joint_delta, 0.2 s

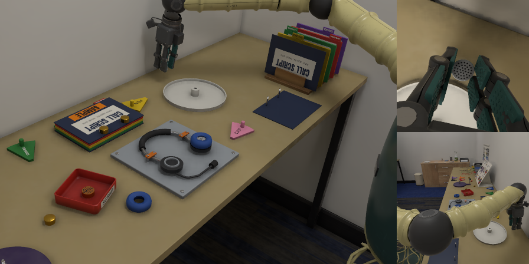R joints 102 47 75 77 94 80 -136, 914 -386 66, 13 -3 -99, -26 -97 0, 27. Torso joints 505. Base. Camera 325 985 761, 26 -80 -54, -93 -36 9

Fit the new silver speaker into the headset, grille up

R517496502505508519507490 B500500500
